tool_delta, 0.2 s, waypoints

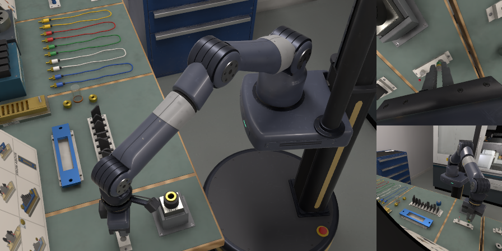R -163 992 537, -1 100 0, 9 0 -100, 13. Base. Camera 1054, 0 75 66, 100 0 0

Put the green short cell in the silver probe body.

R524489466500500500496
